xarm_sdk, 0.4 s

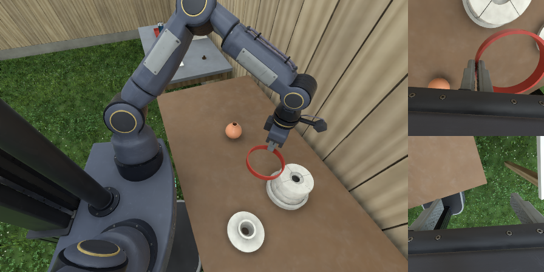R 375 -424 255, 0 0 -100, 0 -100 0, 110. L 513 121 175, -1 -1 -100, -58 -82 2, 4. Base. Camera 265 -208 681, 4 61 -79, 100 -8 -2
right.set_servo_cartesian([374.9, -424.3, 255.3, -180.0, 0.1, 0.0])
right.set_gripper_position(850)
left.set_servo_cartesian([512.5, 120.6, 175.5, 179.1, 0.2, -35.3])
left.set_gripper_position(28)
base.move(0.0, 0.0, 0.0)

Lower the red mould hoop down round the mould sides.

right.set_servo_cartesian([374.8, -424.3, 255.3, -180.0, 0.0, 0.0])
left.set_servo_cartesian([583.6, 89.9, 172.7, 179.1, -0.1, -35.3])
left.set_gripper_position(3)
base.move(0.2, 0.0, 0.0)
